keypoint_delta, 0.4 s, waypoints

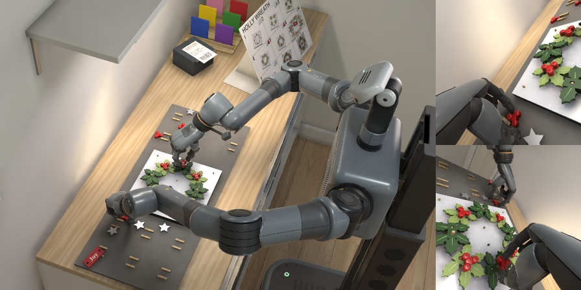R -7 1417 1239, -4 100 3, -91 -2 -41, 7, tips 16 29 123, 25 61 125, 6 45 63, -14 43 56. L -171 1458 1036, 0 100 0, 66 0 -75, 17, tips 17 -23 124, 26 -69 125, 6 -44 75, -13 -40 66. Base. Camera 1486, 5 73 68, 100 -7 0

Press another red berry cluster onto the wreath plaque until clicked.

R499506501495500495509500501t502511496i499488496m500499500r500500500 L500500500503500497497500504t500500500i500500500m500500500r500500499 B500500500
